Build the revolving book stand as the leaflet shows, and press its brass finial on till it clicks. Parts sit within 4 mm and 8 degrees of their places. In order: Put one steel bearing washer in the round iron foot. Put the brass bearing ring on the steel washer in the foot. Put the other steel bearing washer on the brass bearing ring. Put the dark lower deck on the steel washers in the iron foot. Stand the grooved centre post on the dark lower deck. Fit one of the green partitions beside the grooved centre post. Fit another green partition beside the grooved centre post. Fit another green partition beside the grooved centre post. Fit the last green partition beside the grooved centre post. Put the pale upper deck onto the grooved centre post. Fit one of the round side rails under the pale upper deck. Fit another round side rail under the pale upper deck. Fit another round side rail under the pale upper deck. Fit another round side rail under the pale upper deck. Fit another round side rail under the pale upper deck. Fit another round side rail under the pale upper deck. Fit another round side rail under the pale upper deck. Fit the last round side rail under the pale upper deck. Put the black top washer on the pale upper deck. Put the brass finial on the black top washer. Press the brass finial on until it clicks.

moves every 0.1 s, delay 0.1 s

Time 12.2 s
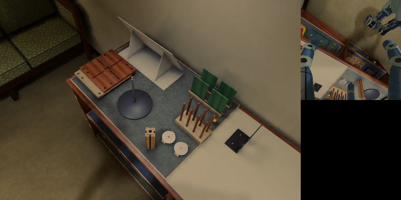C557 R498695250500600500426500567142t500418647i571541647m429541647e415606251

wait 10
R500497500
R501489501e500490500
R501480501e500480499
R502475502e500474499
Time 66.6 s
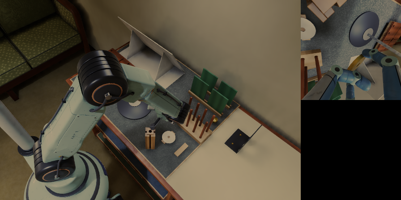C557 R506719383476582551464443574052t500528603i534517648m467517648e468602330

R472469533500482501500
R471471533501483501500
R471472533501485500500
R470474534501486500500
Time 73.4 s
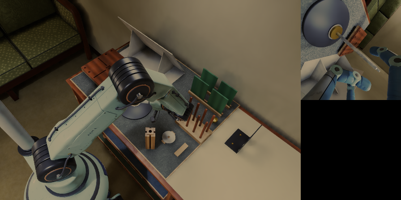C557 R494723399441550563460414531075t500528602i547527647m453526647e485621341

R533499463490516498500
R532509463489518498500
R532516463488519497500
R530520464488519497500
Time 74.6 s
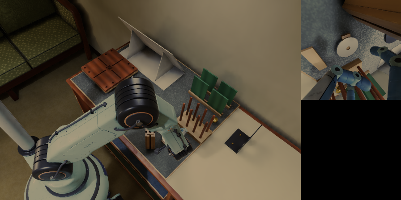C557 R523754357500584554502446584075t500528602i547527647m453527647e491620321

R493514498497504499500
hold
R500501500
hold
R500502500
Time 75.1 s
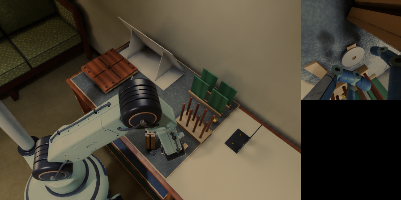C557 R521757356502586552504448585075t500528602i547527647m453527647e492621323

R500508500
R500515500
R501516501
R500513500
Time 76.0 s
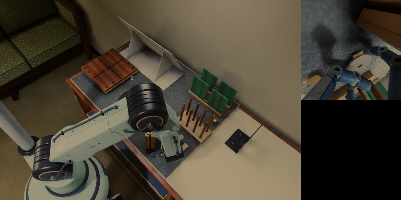C557 R521764356502586552504448586075t500528602i547527647m453527647e496627323

Ri494497501m506497501
Ri494497501m506497501
Ri495497501m505497501
Ri494497500m506497500
Ri494497500m507496500
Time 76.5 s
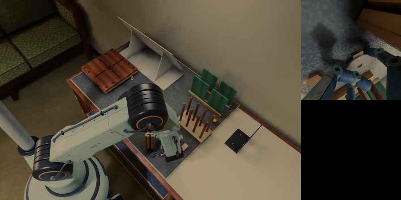C557 R521764357502586552504448586065t500528602i541523648m460522648e496627323

Rm506497500
Rm506498500
Rm505500500
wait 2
R500493500
R500485500
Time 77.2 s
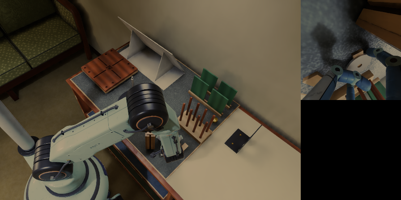C557 R521764356502586552504448586064t500528602i540522648m461521648e495626323

R501478502
R503473504
R507464507
R510457509500499500500
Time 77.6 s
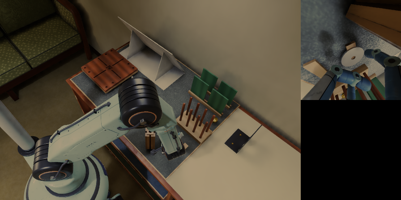C557 R522755357503586552504448586058t500528602i536521648m465521648e490620323

R511452510500497500500
R511451511500494500500
R510451513500491500500
R506452515500489501500
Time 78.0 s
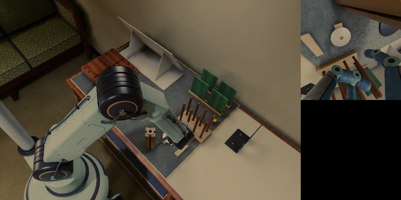C557 R527733362500586552499448586058t500528602i536521648m465521648e476606323

R499454519500488501500
R491457523500487500500
R482463528500485500500
R473472531500485501500
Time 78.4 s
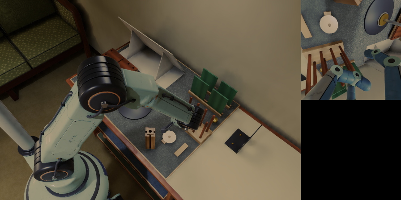C557 R526715370492586551485449585058t500528602i536521648m465521648e469602324

R467480532500485501500
R463486533501485500500
R461491533501485500500
R461493532500485501500
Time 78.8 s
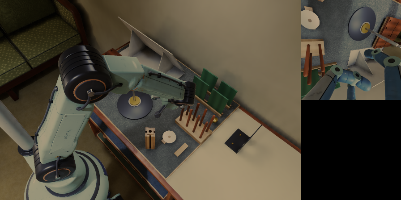C557 R510705385480586547464449578058t500528602i536521648m465521648e459597329

R460494532500486501500
R461493532501487500500
R461492532501488500500
R463491531500490501500
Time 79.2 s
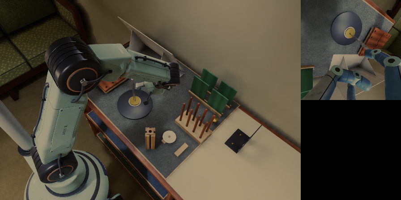C557 R493702399470586541449449569058t500528602i536521648m465521648e453596333

R471491527500492501500
R481492519501495501500
R490496510501497501500
R497499503
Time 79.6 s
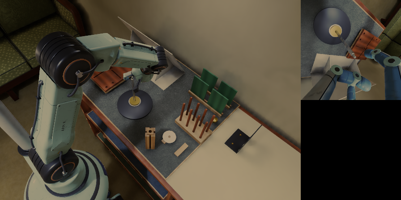C557 R482699409466586538443449564058t500528602i536521648m465521648e450596336

hold
hold
R511501490
R523504479500501500500
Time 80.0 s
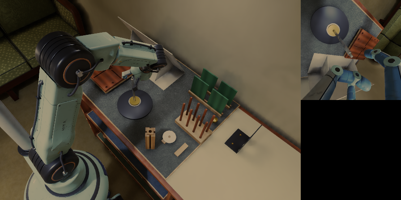C557 R481698409465586538442448563058t500528602i536521648m465521648e451596336

R532511470500504500500
R534519467500507500500
R533524467500510500500
R532527466499513500500
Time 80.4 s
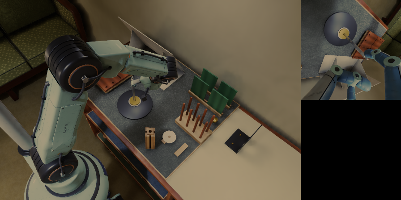C557 R495704396468585541447448567058t500528602i536521648m465521648e458598333

R531530467499515499500
R530532468500515499500
R529533469500516499500
R528534468499517500500
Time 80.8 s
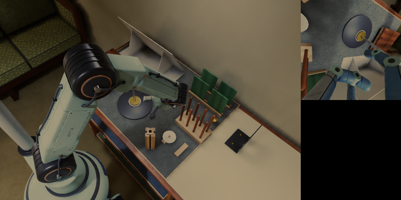C557 R509717382477585547463448577058t500528602i536521648m465521648e468602330

R526534469499517500500
R524536470500517499500
R521540470500517499500
R518541472499515499500
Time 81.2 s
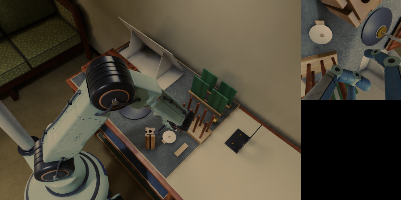C557 R520733369490585551484448584058t500528602i536521648m465521648e479609325

R511544474499514499500
R503545478500513499500
R497538485500510499500
R493528491499506500500
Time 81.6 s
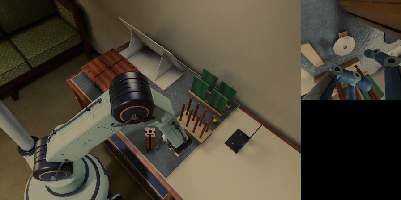C557 R524752358500585552501448585058t500528602i536521648m465521648e490619323

R494514496499503500500
hold
hold
R500500500
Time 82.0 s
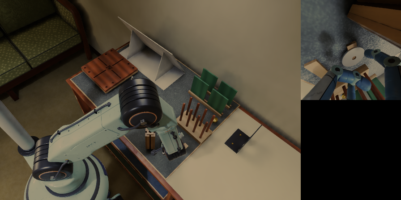C557 R522757357502586551504449586058t500528602i536521648m465521648e492621323

Ri511506499m489505498
Rm488506498
hold
hold
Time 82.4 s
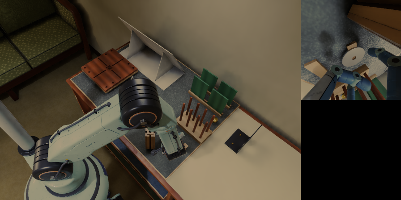C557 R522757357502586551504449586072t500528602i545526647m455526646e492621323

Ri502501500m498501500
hold
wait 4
R501509501
R501517501
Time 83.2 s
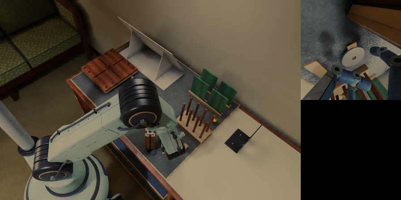C557 R522758357502586551504449586075t500528602i546527647m453527646e492622323

R500517501
R500513500
R500507500
hold
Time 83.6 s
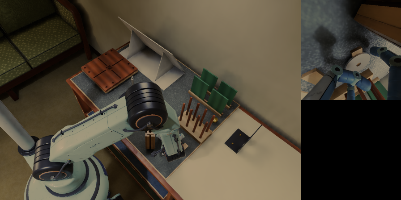C557 R522764357502586551504449586075t500528602i546527647m453527646e495626324

R500500500
hold
Ri492496500m507495500
Ri494497501m505497501
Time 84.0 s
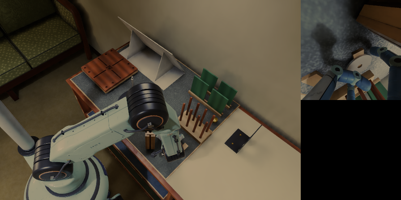C557 R522765357502586551504449586075t500528602i546527647m453527646e496627324

Ri494497501m505497501
Ri495497501m505497501
Ri494496500m505497500
Ri493496499m506497500
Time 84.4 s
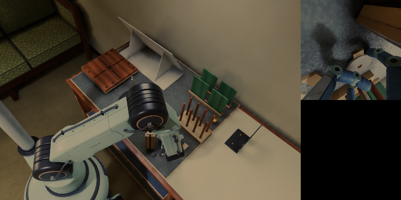C557 R522765357502586551504449586065t500528602i540523648m460523647e496627324

hold
Ri495498500m506498500
hold
hold
R500493500
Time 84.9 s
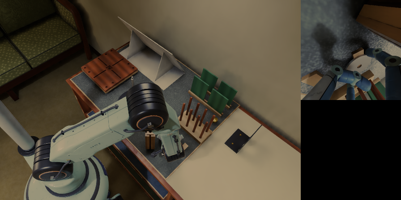C557 R522765357502586551504449586063t500528602i539521648m461522648e496627324

R500485500
R501478502
R503473504
R505465508500498500500
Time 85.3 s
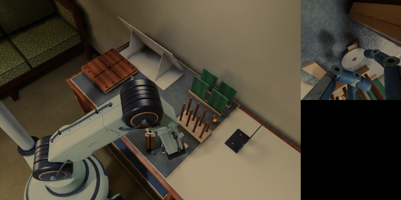C557 R523756358503586551504449586056t500528602i535520648m466520648e490620323

R506458511500495500500
R503454515500492500500
R497453518500490501500
R487456521500488501500
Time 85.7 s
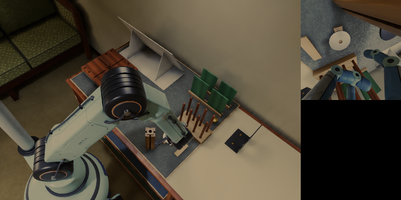C557 R524736364497586551495449586056t500528602i534520648m466520648e479609324

R479461523500486500500
R473465525501485500500
R470468525501485501500
R467471527500485501500
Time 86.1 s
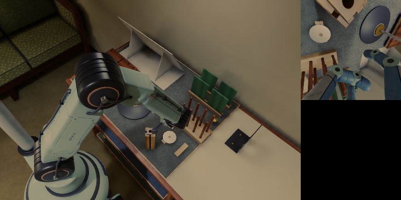C557 R514722373488586550479449583056t500528602i534520648m466520648e469602326

R466473528500485501500
R467475529500485501500
R468476531500485500500
R470478534501485500500
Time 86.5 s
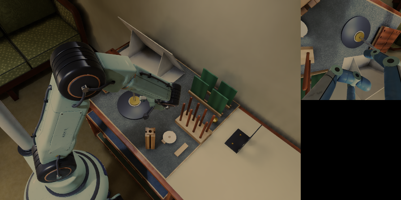C557 R499710385477586545461449577056t500528602i534520648m466520648e458597328

R470479537501486501500
R472481537500488501500
R474483537500489501500
R479487532501492501500
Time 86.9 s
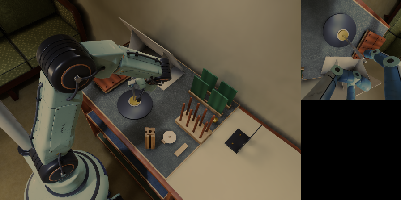C557 R486701401469586540447449568056t500528602i534520648m466520648e451595332

R485492524501495500500
R492495512501497500500
R498498503
hold
